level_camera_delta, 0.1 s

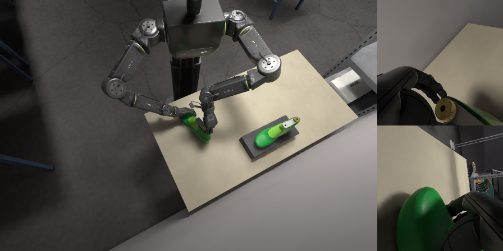R 31 1069 468, 44 82 -36, 71 -7 70, 81, tips 12 -10 103, 16 89 104, 3 86 106, -11 83 103, -23 82 89. L 127 938 362, -2 100 1, -33 -2 95, 37, tips 12 -15 104, 20 -64 106, 5 -64 105, -8 -34 55, -18 -33 50. Base. Camera 1099, 3 93 37, 100 -3 0

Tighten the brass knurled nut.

R499503498500501500488t503522504i501487504m500496500r500497500l500500500 L499501498499450499501t500501500i500500500m500500500r500500500l500500500 B500500500
